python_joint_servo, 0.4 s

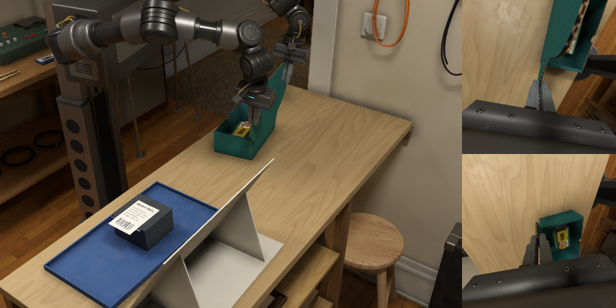R joints 114 8 -133 62 -58 49 -121, 640 -157 1029, -10 18 -98, -99 0 11, 5. L joints 114 6 -134 64 -54 49 -116, 639 135 1030, -10 -18 -98, -100 0 10, 4. Torso joints 734. Base. Camera 1173 -1489 1879, -34 75 -56, 91 41 -1
right.servo_j([1.982, 0.146, -2.314, 1.090, -1.018, 0.852, -2.112])
right.gripper.move(0.005)
left.servo_j([1.996, 0.112, -2.334, 1.112, -0.948, 0.855, -2.023])
left.gripper.move(0.004)
torso.move(0.734)
base.move(0.000, 0.000, 0.000)

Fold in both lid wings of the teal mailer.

right.servo_j([1.988, 0.196, -2.237, 1.181, -1.047, 0.742, -1.971])
right.gripper.move(0.008)
left.servo_j([2.000, 0.151, -2.268, 1.183, -0.984, 0.769, -1.889])
left.gripper.move(0.007)
